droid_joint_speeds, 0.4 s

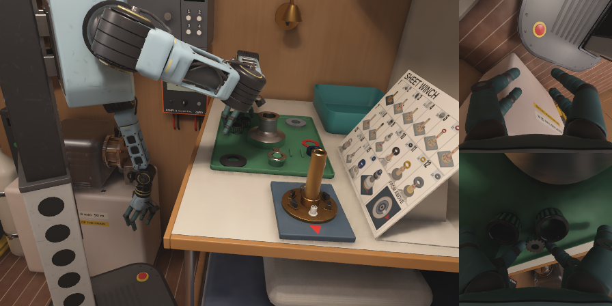R joints 65 6 -77 69 -110 86 31, 482 42 898, -6 12 -99, -87 -49 0, 112, tips 19 -92 115, 19 92 115, -19 24 132, -19 -24 132. L joints 16 4 -112 16 -95 25 -127, 159 202 462, -20 2 -98, -90 -40 18, 46, tips 19 31 131, 19 -31 131, -19 -31 131, -19 31 131. Torso joints 753. Base. Camera -74 -879 1358, 45 76 -47, 87 -48 5

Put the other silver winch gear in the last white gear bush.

[0.00, 0.00, 0.00, 0.00, 0.00, 0.00, 0.00, 0.00, 0.000, 0.000, 0.000, 0.000, 0.000, 0.000, 0.000, -0.024, -0.007, 0.000, 0.019, -0.005, 0.00, 0.00, 0.00, 0.00, 0.00, 0.00, 0.00, 0.58, 0.000, 0.000, 0.000, 0.000, 0.000, 0.000, 0.000, 0.000, 0.000, 0.000, 0.000, 0.000, 0.000, 0.000, 0.000, 0.000]
